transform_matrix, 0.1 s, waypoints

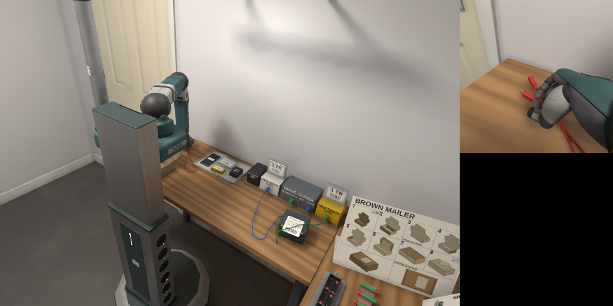R 538 276 -3, 5 48 -87, 99 -11 0, 0, tips 18 36 106, 18 58 107, 7 44 67. Base. Camera -679 -796 1005, 72 43 -54, 54 -84 6
matrix: 0.094 0.994 0.054 0.538 0.869 -0.109 0.482 0.276 0.485 0.002 -0.874 -0.003; gripper: 0.000; thumb: 0.018 0.036 0.106; index: 0.018 0.058 0.107; middle: 0.007 0.044 0.067
base: 0.000 0.000 0.000

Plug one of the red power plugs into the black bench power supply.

matrix: 0.101 0.993 0.054 0.538 0.869 -0.114 0.482 0.276 0.485 -0.002 -0.875 0.007; thumb: 0.019 0.048 0.099; index: 0.021 0.046 0.101; middle: 0.007 0.044 0.064
base: -0.001 0.000 0.001
